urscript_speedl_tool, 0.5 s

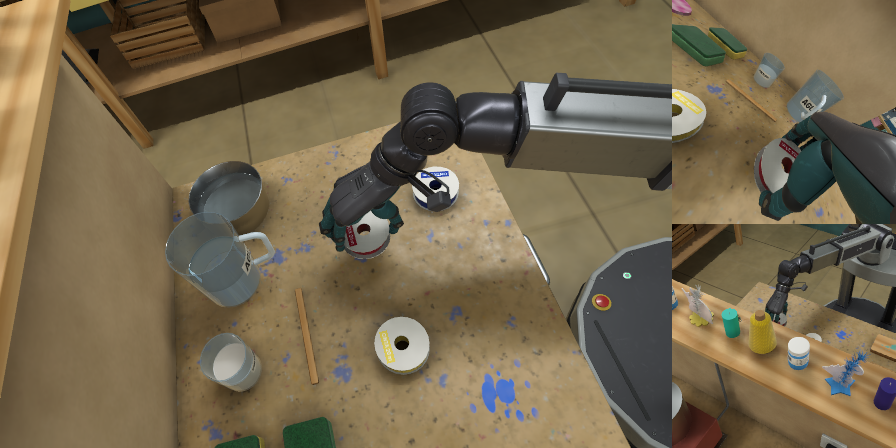R -73 639 372, 0 100 0, -98 0 -21, 73, tips 16 4 122, 21 90 122, 4 92 123, -13 88 120, -28 87 105. Camera 712, -16 84 52, 98 18 0

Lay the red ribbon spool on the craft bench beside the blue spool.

speedl(in_tool([-0.100, -0.086, -0.006, 0.00, 0.00, 0.00]), a=5)
rq_move(97)
set_thumb([0.000, 0.000, 0.000])
set_index([0.000, 0.000, 0.000])
set_middle([0.000, 0.000, 0.000])
set_ring([0.000, 0.000, 0.000])
set_little([0.000, 0.000, 0.000])
